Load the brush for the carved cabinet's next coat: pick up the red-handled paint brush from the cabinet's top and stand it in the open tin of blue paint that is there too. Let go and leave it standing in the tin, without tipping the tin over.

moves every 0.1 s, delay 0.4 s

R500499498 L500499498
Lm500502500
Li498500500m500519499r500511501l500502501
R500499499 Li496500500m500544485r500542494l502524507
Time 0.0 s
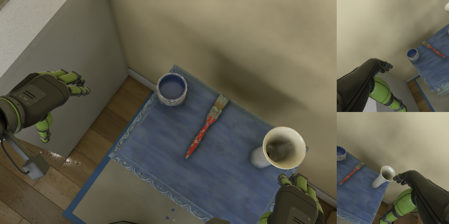C576 R552651245501600500555500583096t515488623i521606624m504606625r487607622l472604602e573625159 L457652288500600500444500417096t515512623i521394624m504394625r487393622l472396602e379645266

Li495500500m502556462r502564467l506554496
Lm502542456r503552448l507562468
Li498500500m502519468r502525456l504539454
Ll502512462
Lm500501494r500500495
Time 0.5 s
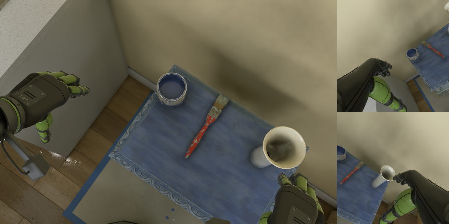C576 R552651245501600500555500583096t515488623i521606624m504606625r487607622l472604602e573625159 L457652288500600500444500417081t515512623i517394624m504438610r488436614l474422609e379645266

Lt500499500i499501500m500500495r500499495l501499494
L506503499500499499500t500489501i499511501
L516510499500496499500t500486501l500500499
L528518500501492498500t500486499i500515496
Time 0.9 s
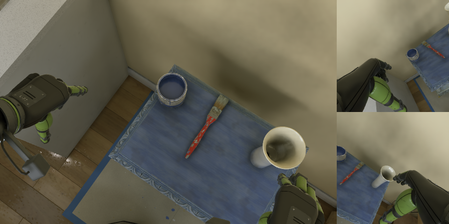C576 R552651245501600500555500583096t515488623i521606624m504606625r487607622l472604602e573625159 L457652288500600500445500417071t515512623i516395624m506457578r490461571l479461562e379645266

L537524500501488496500t500489493i500513489
L539527500501485494500t500487485i501514483
L535524501501483494500t500489485i501511487
L530520501501482494500t501488489i502510493
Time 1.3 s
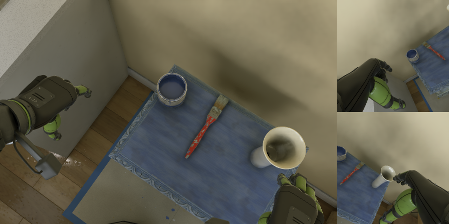C576 R551651245501600500555500583096t515488623i521606624m504606625r487607622l472604602e573625159 L464656289502600500450501413052t515499624i515408624m506457574r490460567l479461560e383645268

L526518501501482493500t500496497i500501500r500500499
L523516501501483493500t501488496i501509497m500500498r500500497l500500498
L521515501501483494500t500497498i500503498m501500500r500500499l501500500
L520515501501482494500t501492497i502509497m500500498r500500498l500500498e526502503
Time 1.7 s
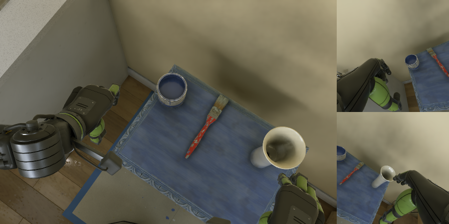C576 R552652245501600500555500583096t515488623i521606624m504606625r487607622l472604602e573625159 L480667290510599502473505404028t516484609i516425608m506457574r490460567l479461560e396648272

L520515501501482494500t501501500i500499501m500500501r500500501l500500501e528503502
L519514501501483494500t501500500i500503500m499500500e528505501
L519516500500483494500t500502501i499497502m500500502e526500500
L519517499500482494500m500500501e525494499
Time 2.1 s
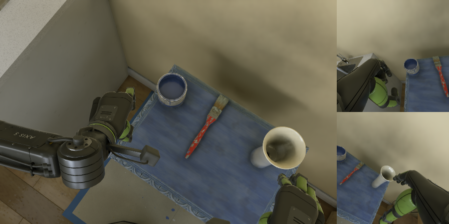C576 R552652245501600500555500583096t515488623i521606624m504606625r487607622l472604602e573625159 L490675291518598507500508400017t516476606i517431606m507457573r490460565l479461559e408650274

L519516499501482494500e527490497
L520519498501483494500e528493496
L521521498501483494500e532502495
L524524497501482494500e537510493
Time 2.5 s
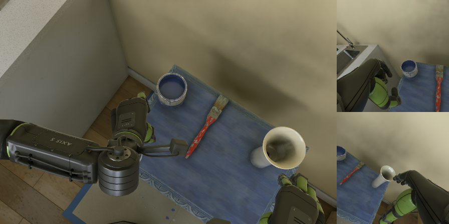C576 R552651245501600500555500583096t515488623i521606624m504606625r487607622l472604602e573625159 L498682292524596513526507404018t517476606i517431608m506457574r490460566l478461559e419650274

L527530495501482494500
L530534493501484494500
L532537492500485494500
L527533492500489496500
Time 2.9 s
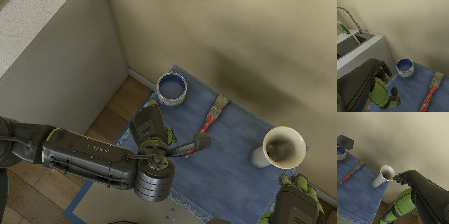C576 R552652245501600500555500583096t515488623i521606624m504606625r487607622l472604602e573625159 L508691292528594522551505414018t517476606i517430608m506457574r490460566l478461559e433650272

L519523493501494497500
L509511496501497498500
L502503498
hold
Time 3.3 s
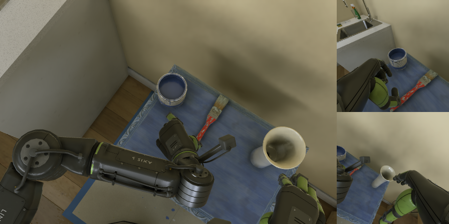C576 R552652245501600500555500583096t515488623i521606624m504606625r487607622l472604602e573626159 L523708289529591529569501428018t517476606i517430608m506457574r490460566l478461559e450660266

hold
L499499500
hold
hold
